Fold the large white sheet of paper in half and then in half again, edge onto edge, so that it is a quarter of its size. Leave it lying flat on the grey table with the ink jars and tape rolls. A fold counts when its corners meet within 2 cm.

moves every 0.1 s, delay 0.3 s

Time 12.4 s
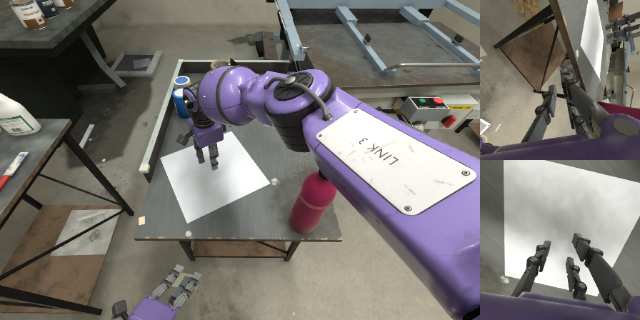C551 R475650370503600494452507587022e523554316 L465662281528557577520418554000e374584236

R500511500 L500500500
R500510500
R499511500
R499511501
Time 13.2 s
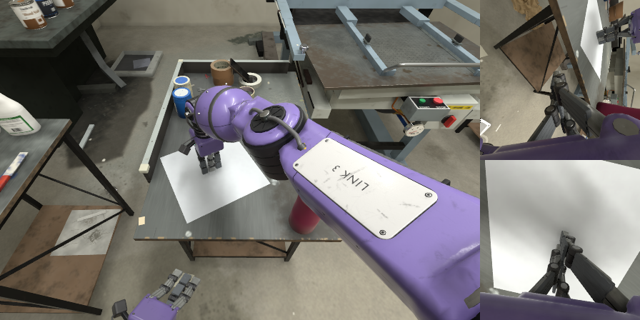C551 R475659371503600494452507588000e514564309 L465662281528557577520418554000e374584236

hold
hold
hold
L500500502
L500500503
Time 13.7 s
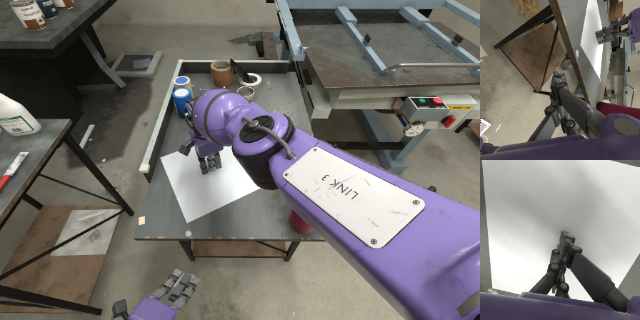C551 R475659371503600494452507588000e512565308 L465662282528557577520418554000e374584237

hold
hold
L499500501
hold
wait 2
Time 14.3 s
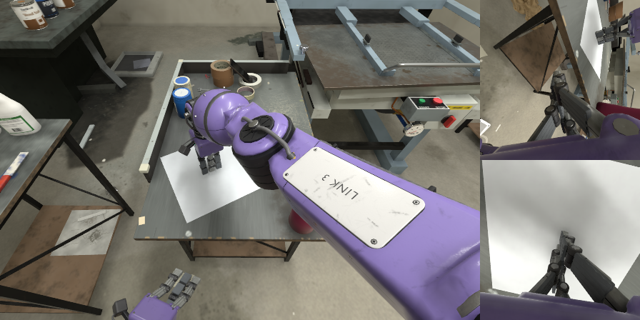C551 R475659371503600494452507588000e512565308 L465662282528557577520418554000e374584237

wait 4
R502507495500504500500 L500501501
R503505487500508500500
R505503482499509500500 L501501501
R506502478499511500500 L500501500
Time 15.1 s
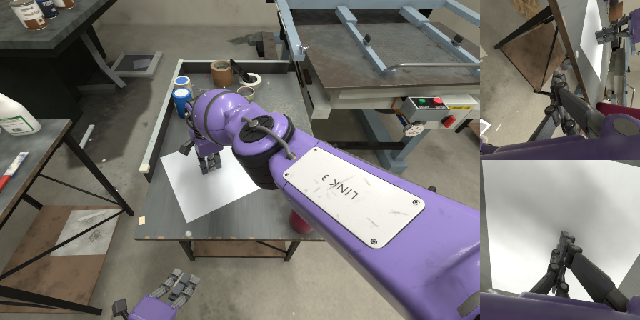C551 R475659371503600495455506589000e516563311 L465662282528557577520418554000e374584237

R506502475499514500500 L499501500
R506502474499516500500
R506502474499516500500
R506502474499516500500
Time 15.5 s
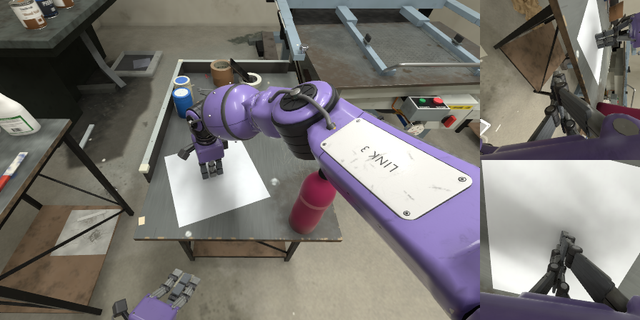C551 R477659362502600494471506595000e530555317 L465662282528557577520418554000e374584236

R506502474499516500500
R506502474499516500500e512487504
R507502473499516500500
R507502473499516500500
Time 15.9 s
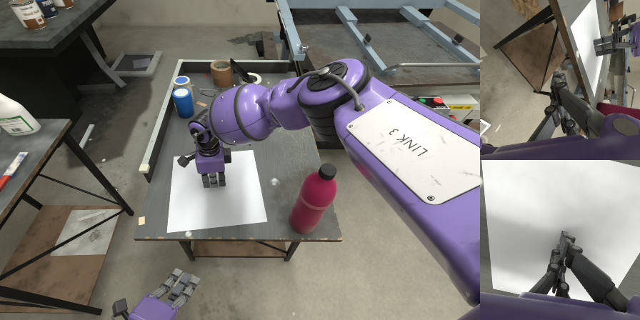C551 R479659351500600494494506600000e538549320 L465662282528557577520418554000e374584236

R507502474499516500500
R506502474499516500500
R506502474499516500500
R505502481499512500500
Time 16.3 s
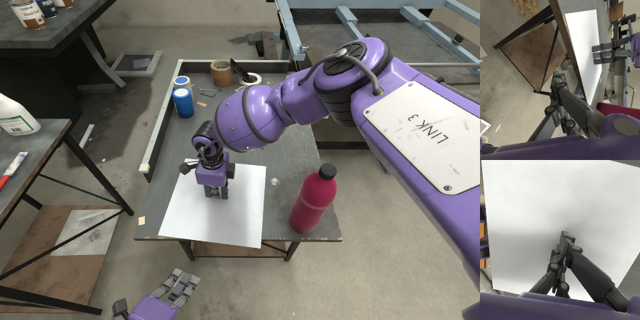C551 R482659340499600494519506598000e543543321 L465662282528557577520418554000e374584236

R503502491
R502494499
R502484503
R506484517
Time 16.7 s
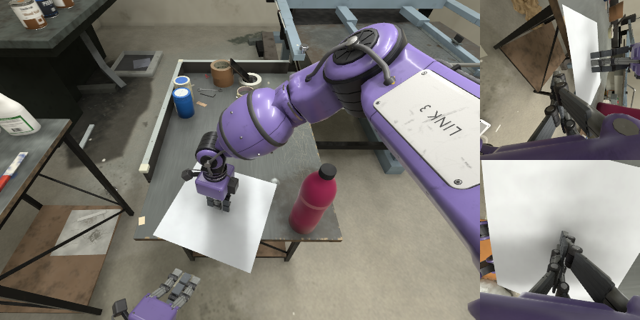C551 R483659333498600494534506594000e545540322 L465662282528557577520418554000e374584236

R513493532
R517500541
R517501543
R517500543
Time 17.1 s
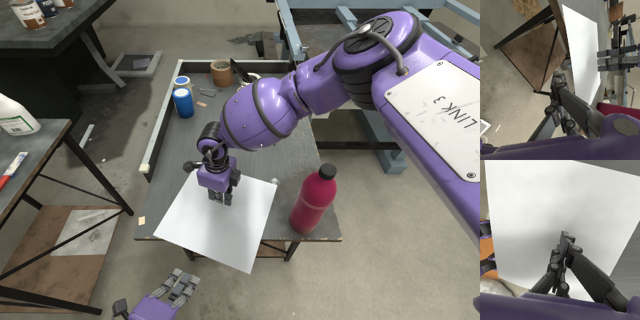C551 R486654341498600494534506594000e548538322 L465662282528557577520418554000e374584237

R516500542
R511504530
R505510513
R501513503
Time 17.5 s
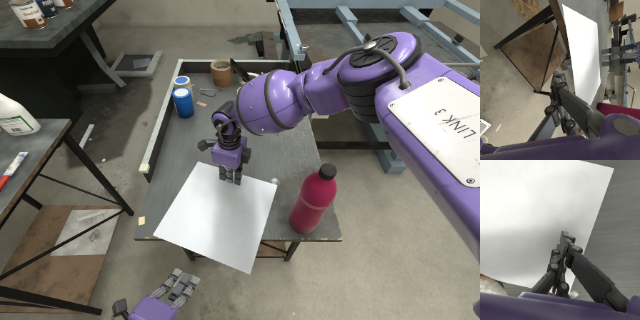C551 R494654360498600493534507594000e550544321 L465662282528557577520418554000e374584236

R500512503
R500509502
hold
R500502499500500500500
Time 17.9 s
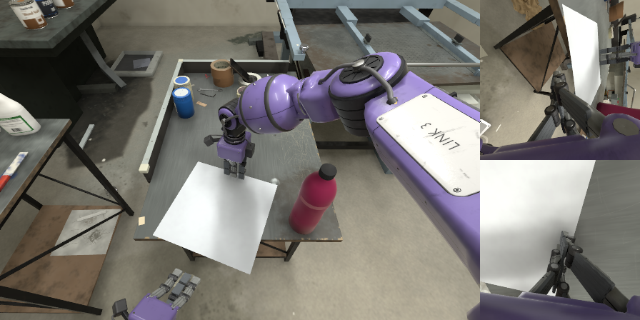C551 R495659364498600493534507594000e548550320 L465662282528557577520418554000e374584236

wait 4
L501500499
hold
L500500500
hold
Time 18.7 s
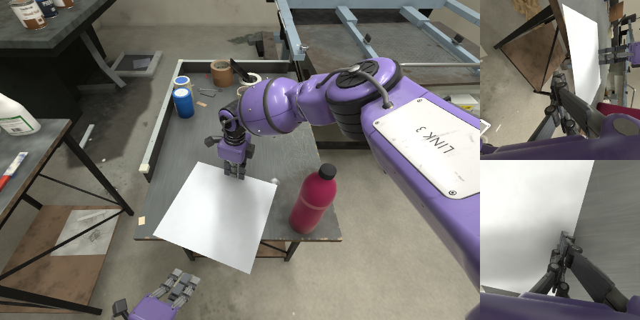C551 R495659364498600494535507594000e548550320 L465662282528557577520418554000e374584236

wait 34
L505512515
L511524530
L513528535500501500500
L512526533e517516521
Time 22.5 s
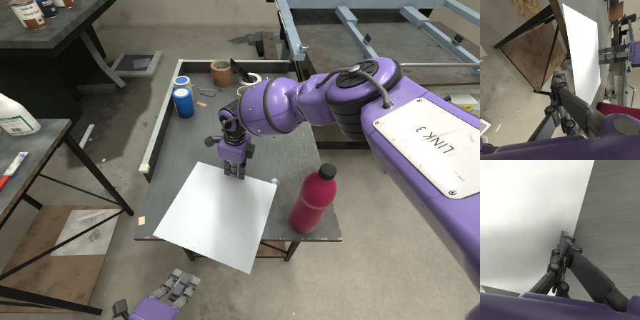C551 R495659364498600494535507594000e548550320 L465663282528558577520418554000e376586237

L510516528
L508503522499500500500
L504486511
L502471503
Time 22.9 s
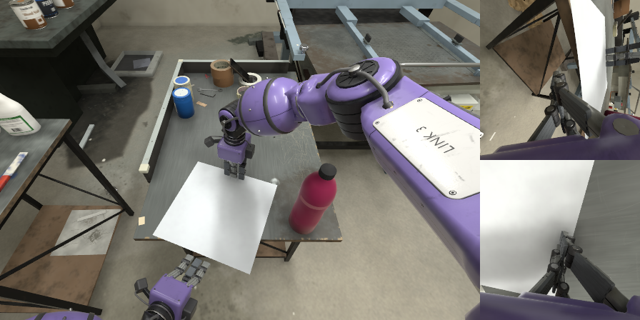C551 R495659364498600494535507594000e548550320 L470674297529557577520418553000e383593245

L500465501
L501464504e490483510
L504462512498500501500e493482520
L508460521495500502500
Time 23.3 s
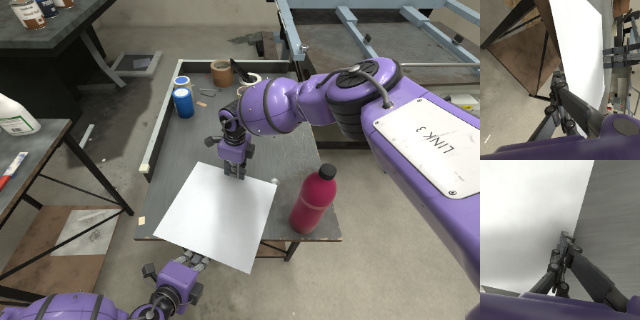C551 R495659364498600494535507594000e548550320 L472666301529557577520418554000e380589248

L511463529494500502500
L513471534495500502500
L514482537495500502500
L515491538494500502500e515491537
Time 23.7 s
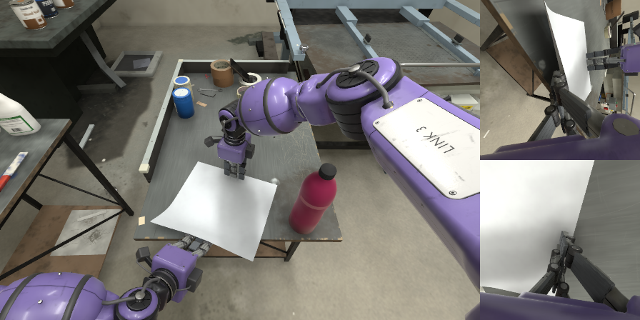C551 R495659364498600494535507594000e548550320 L474649308528562574522421558000e378581259

L514497537494500502500e517491536
L513500536494500502500
L513506534493500503500
L512512532492500503500
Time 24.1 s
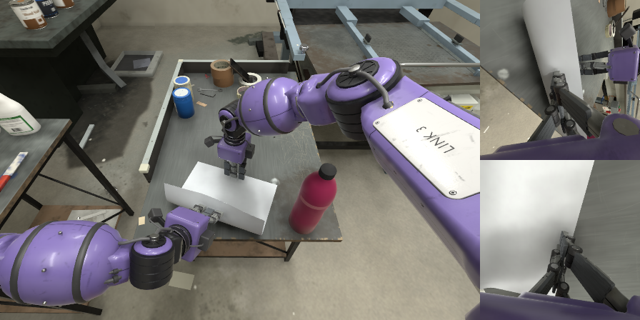C551 R495659364498600494535507594000e548550320 L481642324526569568524427564000e385577275

L511517528492500502500
R500500500 L509520524493500502500
R502490504 L506520518495500502500
R505478511500501500500 L505518514496500502500
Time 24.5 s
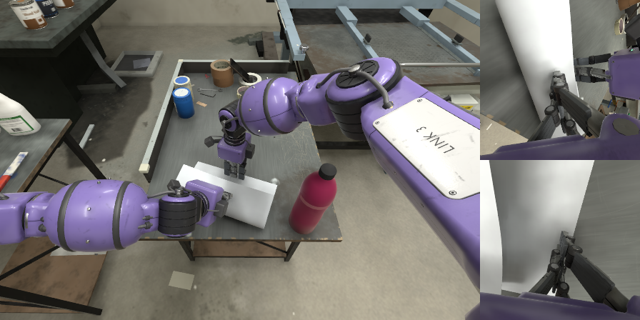C551 R495659364498600494535507594000e548550320 L486646339522577560527436572000e394576287

R508474521 L504513512
R510481525 L504508512
R506490517 L504505512
L504503512
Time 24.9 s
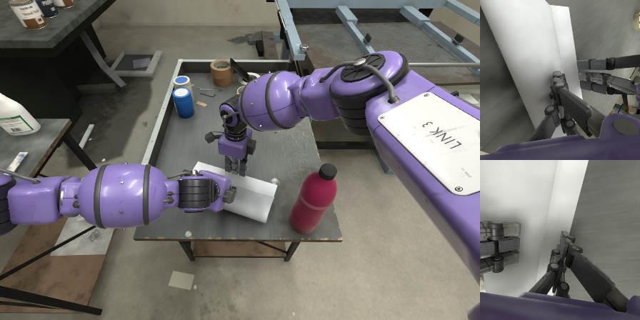C551 R497653367498600494535507593000e549546321 L489654347520582554529442576000e400578291

R500500500 L503501506
hold
L500499500
hold
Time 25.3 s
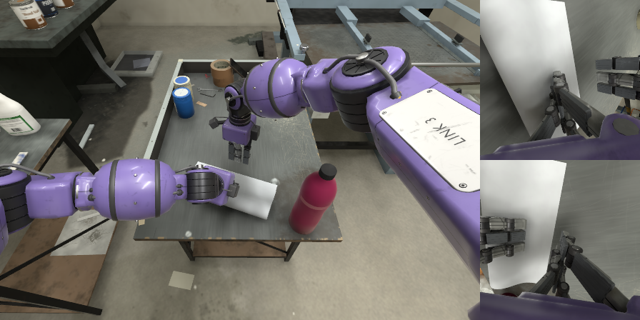C551 R499649373498600493535507593000e548547321 L491657352520582554529443577000e403579293

hold
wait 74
R497504493e500496501 L502501506
R493508485e501496501 L503501511e506496507
R492509482e502498500 L503501513
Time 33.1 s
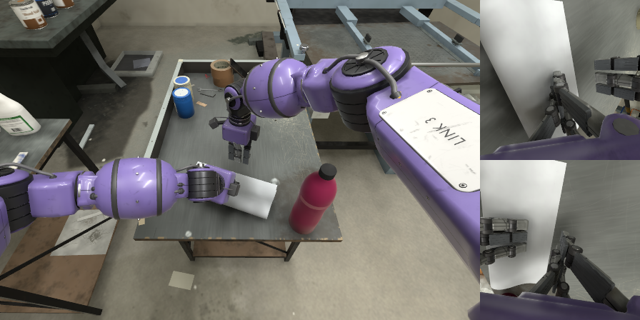C551 R499649373498600494535507593000e548547321 L491656352520582554529442576000e403579293

R493509484e501500500 L503501512
R495513488e499505499 L503502506
R497515493 L501500502
R499515498
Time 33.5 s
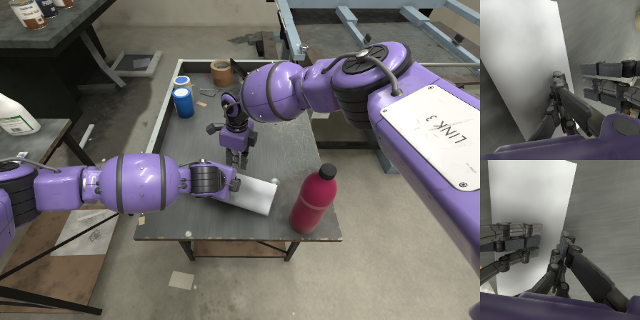C551 R496652367498600494535507593000e548545321 L492657357520582554529442576000e406577296

R500512500
R500507500
hold
hold
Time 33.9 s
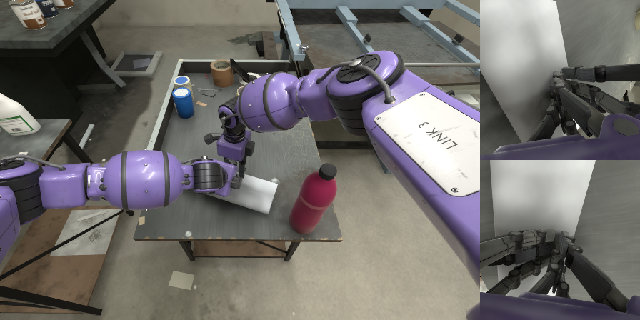C551 R495658365498600493536507593000e547550320 L493657358520582554529442576000e406577296

hold
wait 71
L499489494
L497476487499500500500
L493470477496500501500
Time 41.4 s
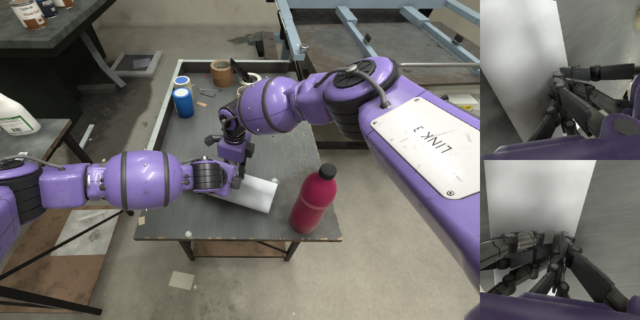C551 R495659365498600494535507593000e547550320 L493657358520582554529442576000e406577296

L489472470492500503500
L488481470489500504500
L490493473486500505500
L493508480484500506500
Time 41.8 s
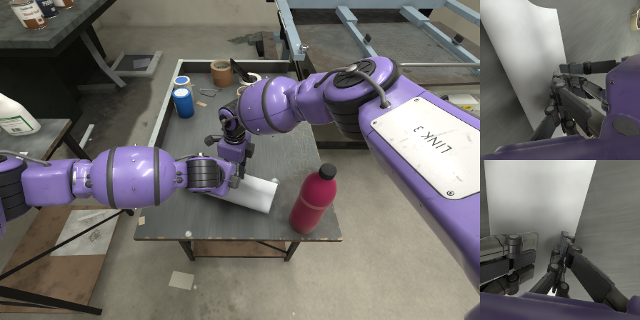C551 R495659365498600494535507593000e547550320 L490647350519584551530446579000e400570296

L495520487484500506500
L497528491485500506500
L498530494487500505500
L498526495
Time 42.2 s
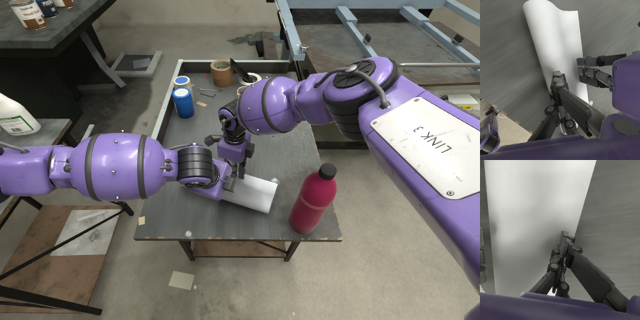C551 R495659365498600494535507593000e547550320 L486646340512594532533465588000e401567298

L499520496498500501500
L498519494
R500502500 L498515496
L500499502
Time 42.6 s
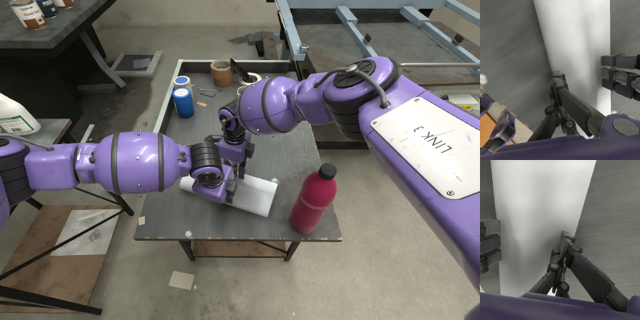C551 R495659365498600494535507593000e546550320 L486655338507598519534479592000e405570300

L502479501e497486505
L514473497
L528475494
L539485491
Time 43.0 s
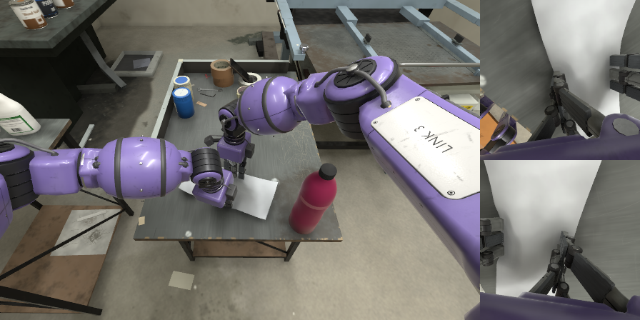C551 R495659364498600494535507593000e547550320 L485656336506598518534481592000e405569300

L544496488
L545501486
L542503487
L525515490
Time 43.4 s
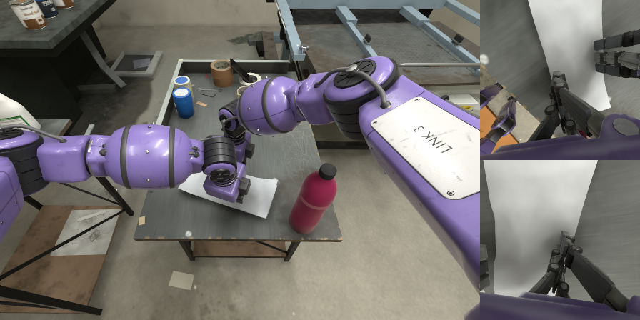C551 R495659365498600494535507593000e547550320 L499648333507598518535481592000e416570306

L506526493
L497520496
R500502500 L498506498
hold
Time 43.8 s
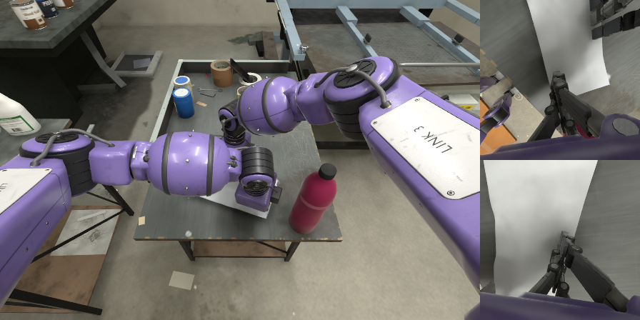C551 R495659365498600494535507593000e546550320 L512652328506598518535481592000e426577307

hold
hold
L499509499
L499515497
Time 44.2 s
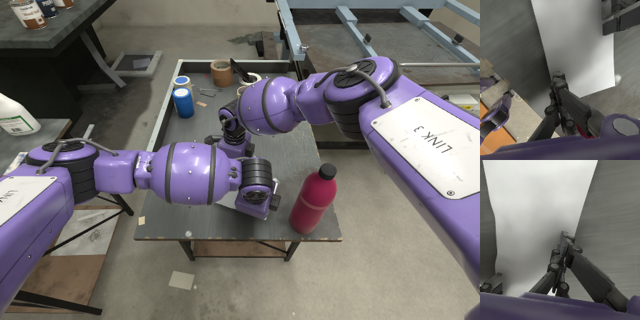C551 R495659365498600494535507593000e547550320 L512656327506598518535481592000e426577306

L499511498
L500503499
L500491500e498493504
L498480501e495487506
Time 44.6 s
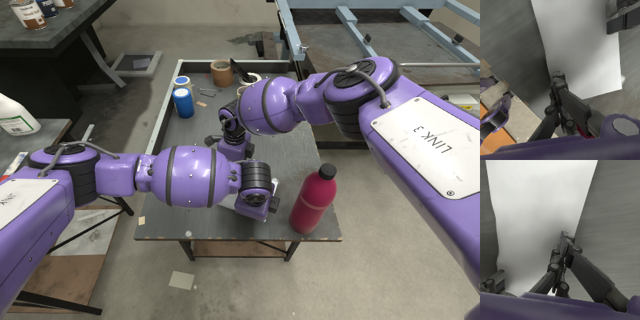C551 R495659365498600493535507593000e547550320 L512659327506598518535481592000e426579305

L487475508
L475478515
L466488517
L461496518
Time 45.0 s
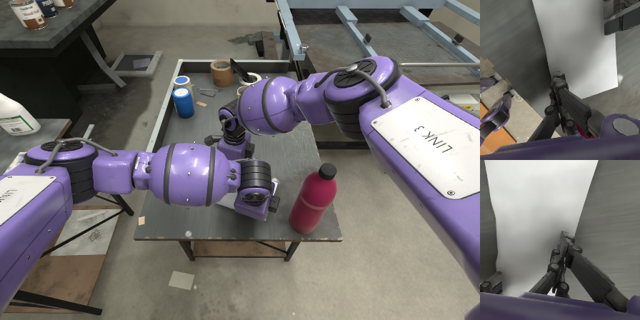C551 R495659365498600493535507593000e547550320 L511653327507598518535481592000e423574307

L458500517
L458500517
L459500517
L459500517
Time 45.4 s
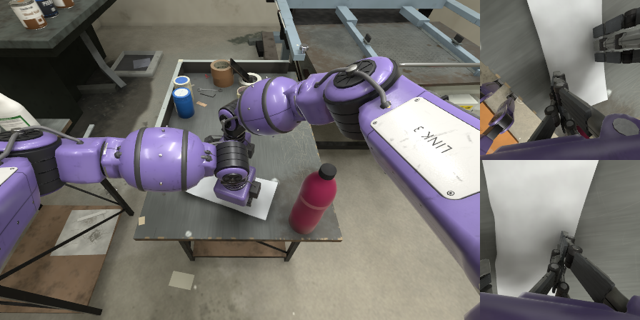C551 R495659365498600494535507593000e547550320 L495648334507598518535481592000e409568304

L459500517
L459500517e478483489
L459499518500500500500
L462501516
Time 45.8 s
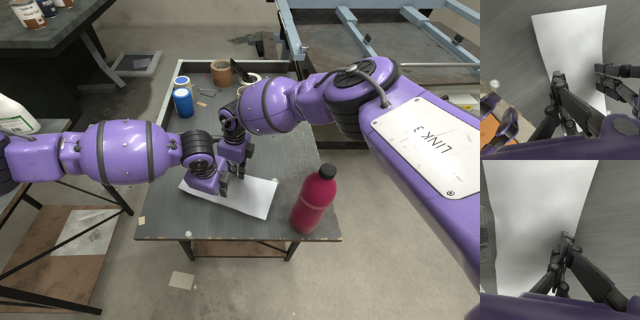C551 R495659365498600494535507593000e547550320 L477648342507598518535481592000e397562298

L475515506
L491527498
L499528495
L499520496
